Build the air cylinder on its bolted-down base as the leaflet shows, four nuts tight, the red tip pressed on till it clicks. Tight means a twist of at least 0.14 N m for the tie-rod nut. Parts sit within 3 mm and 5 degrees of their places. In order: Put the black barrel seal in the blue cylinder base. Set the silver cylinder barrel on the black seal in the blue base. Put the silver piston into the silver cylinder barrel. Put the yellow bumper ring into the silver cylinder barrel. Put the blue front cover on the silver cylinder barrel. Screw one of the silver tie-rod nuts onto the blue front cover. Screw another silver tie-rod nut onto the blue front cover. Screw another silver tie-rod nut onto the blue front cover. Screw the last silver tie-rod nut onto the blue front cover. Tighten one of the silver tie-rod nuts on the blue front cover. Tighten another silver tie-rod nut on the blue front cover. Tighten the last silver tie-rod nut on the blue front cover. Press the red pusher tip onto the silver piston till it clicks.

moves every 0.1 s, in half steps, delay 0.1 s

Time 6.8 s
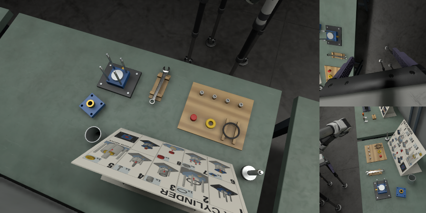C570 R484610421479598502500498600110e553589360

hold
B501498503
B504492510
B509484520
B514476530
B518470538
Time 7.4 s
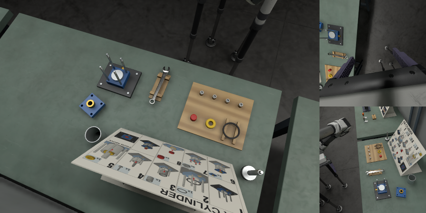C570 R481610416479598501495498600110e553589358

B521465544
B523462549
B524460551
B523461550
B522464546
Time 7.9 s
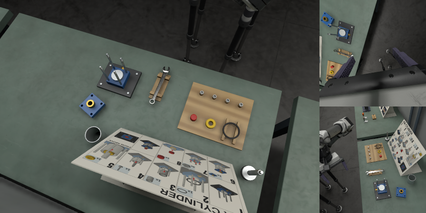C570 R472610398480598498478498598110e553589354

B519468541
B516473535
B512480526
B507488516
hold
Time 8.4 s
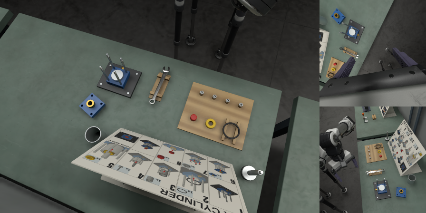C570 R468610386480598495467498594110e553589350

hold
hold
hold
hold
hold
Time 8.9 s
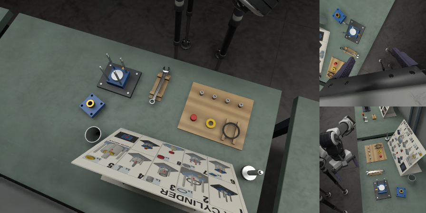C570 R469610386480598495467498594110e554589350

R505500495500498500496
R511500489500498500493
R521500477501494498500
R530500467501492498489
R541500455501490498500
R550500443501488498496
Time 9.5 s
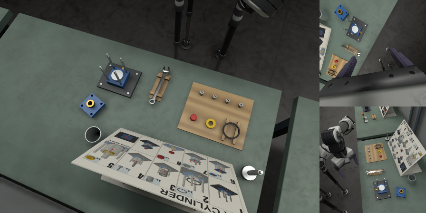C570 R473610381481598495464498593099e558591350

R560502431501484496500e579504521
R566504424502482494495e585500529
R571510422502480494500e588500536
R571518422503480497496e583506537
R571528422501480496500e574516532
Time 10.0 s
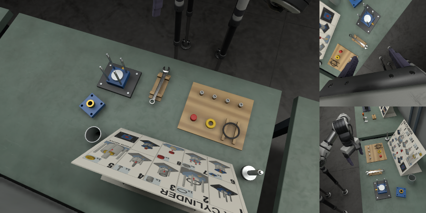C570 R490612362485599494449498586086e582594358

R570534424501480496496e565520530
R568544425502480494500e560516533
R565550426503480495500e559500543
R565554428503480497500e552506539
R565556428501480496500
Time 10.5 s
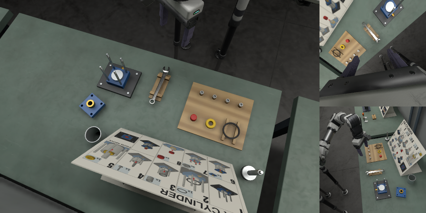C570 R506621344490599494436498577082e594597365

R565558428501480496500
R565558428501480496503
R565558428503480497500
R564558430503480497500e521516514
R564560430503480497495e518496519
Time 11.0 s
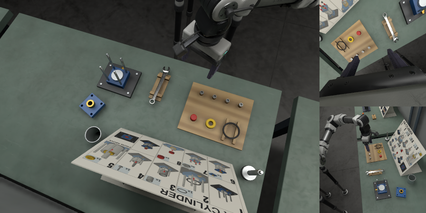C570 R525638324494600495422498563085e604605370

R565558428501480496500
R565558428501482496500
R562560430503482497500
R560560431503480497500
R557560435502480499500
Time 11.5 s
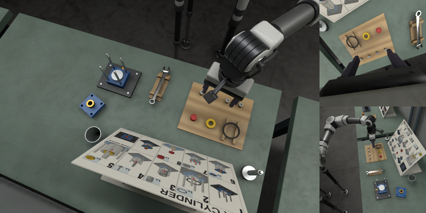C570 R542654306498600498412499548080e606609370

R550554443501482498500
R544548452501486498500
R533540461501490498500
R525534469501490498500
R516524477
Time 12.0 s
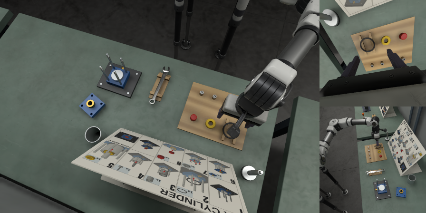C570 R553666294499600500407499537080e605614368

R510514486500496500500
R505506495
R502502499
hold
hold
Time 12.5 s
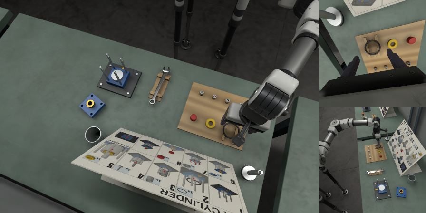C570 R556670291500600500406500534080e605616367

R498506499
R498514499
R500526500
R500536500501500498489
R500544500
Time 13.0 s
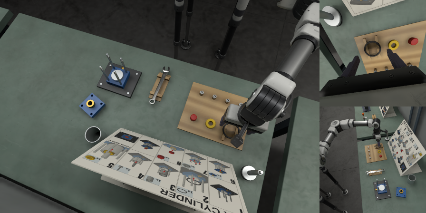C570 R556674290500600500406500534080e605618367

R498546499
R501540498
R500530500
R500520500
R500510500
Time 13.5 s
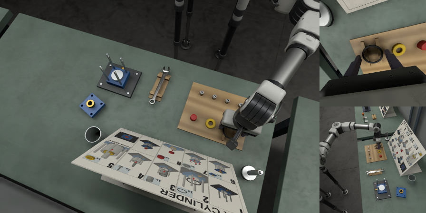C570 R555683290501600500406500534069e605622366

hold
R500502500
R500500500502500501486
R500500500
R500500500500500500500
hold
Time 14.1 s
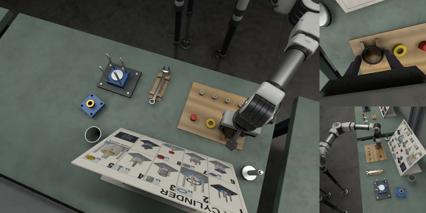C570 R555684290500600501406500534063e605623366

R500500500
hold
R500500500500500500494
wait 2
R500492500
R500482500
R496466501
R488452505
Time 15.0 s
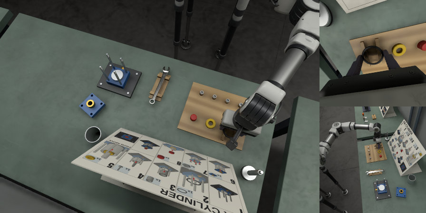C570 R555682290500600500406500534060e604621366

R471444515
R454446525
R432456536
R416468544
R406474549e476488481
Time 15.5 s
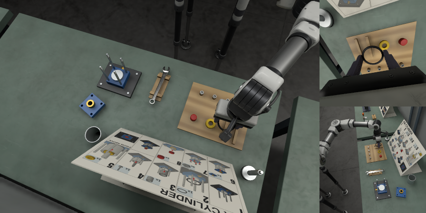C570 R544669296501600500406500534060e602614365

R404476551
R404476551
R404476551
R404476551500502500500
R404476551
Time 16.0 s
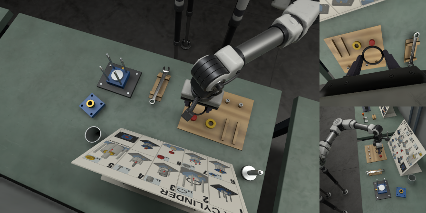C570 R519663309501600500406500534060e593609358

R404476551
R404478551
R404478551
R404476549
R404476551
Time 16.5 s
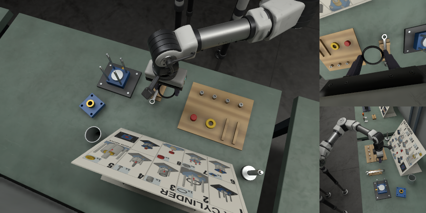C570 R494656322501600500406501534060e577603351

R404476551e423486477
R404476551e421490479
R404476549e415486484
R404478549
R406482549
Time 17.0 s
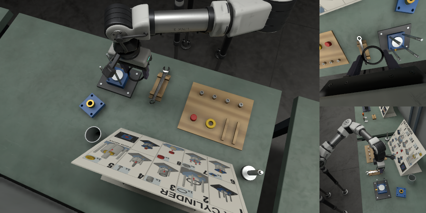C570 R471651334501600500406501534060e560600347

R416488544
R428496537
R450504526
R471506515499502502500
R488504507
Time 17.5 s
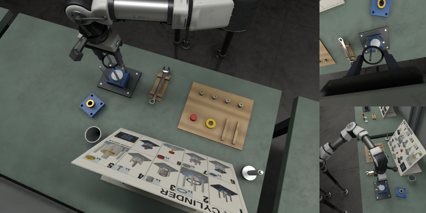C570 R451649344501600500406501534060e540598346

hold
R500502500
hold
hold
hold
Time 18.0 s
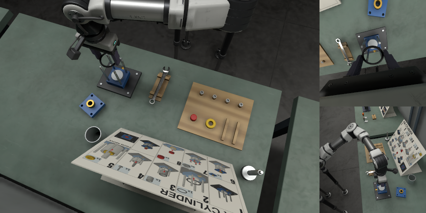C570 R450649345500600500406500535060e540598346

R500502500
R500508500
R500518500
R502528501
R502540501
R501552502
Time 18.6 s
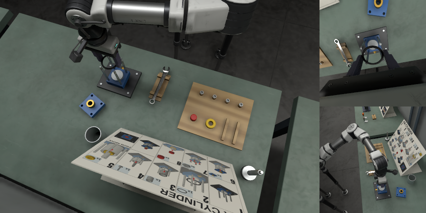C570 R450655345500600500406500535060e540600345

R499560502
R498562499
R500558500
R500552500
R500538500
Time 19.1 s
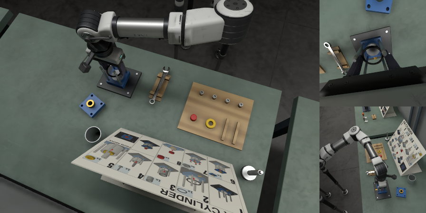C570 R450669345500600500406500535060e540606344

R500528500
R500516500
R500508500
hold
hold
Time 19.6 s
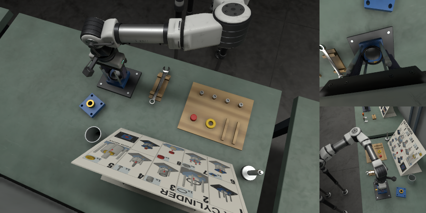C570 R450674345500600500406500535060e540609343

hold
R500500500500500500515
R500500500500500500508
hold
hold
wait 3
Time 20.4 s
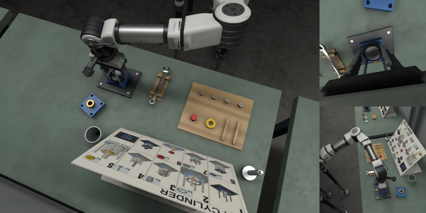C570 R450674345500600500406500535068e540609343

hold
hold
R500490500
R500478500
R500458500
R500442500
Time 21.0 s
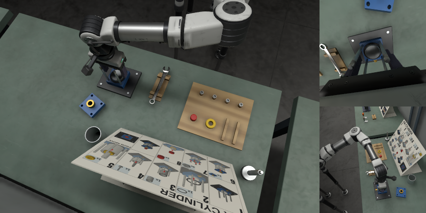C570 R450670345500600500406500535068e540607343

R500426500
R501416498
R498414493496500501500e499466510
R496422484493500502504
R489442464488500505500
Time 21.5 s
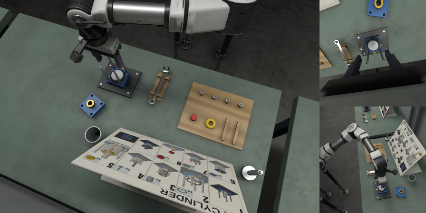C570 R450651344499600498406500535068e541599345

R484464442484502506500
R478490420482502506500
R474508404481502507500
R472518395481502509500
R471520393481502509500
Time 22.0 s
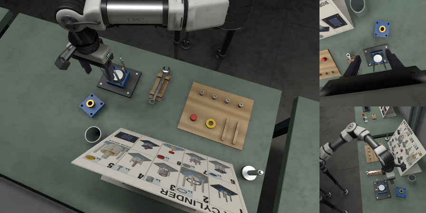C570 R445646326494599484407500536072e538596347

R471522393480502507500
R473526393480502507503
R473536400479502509500
R475544406481500509500
R478552420481500507496
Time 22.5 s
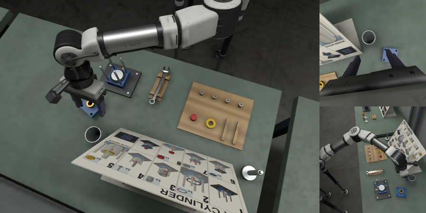C570 R438653299487594468407500538075e532602345

R482550435483502508500
R487540455488502507500
R493528471493500504505
R495514486
hold
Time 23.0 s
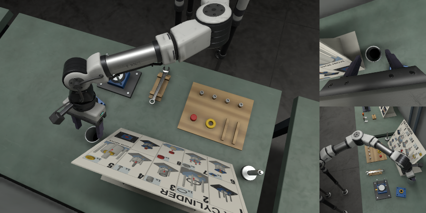C570 R435663286483589459408500538070e529609344

hold
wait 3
R500504500
R499510498
R497520495500502500500
R498528493
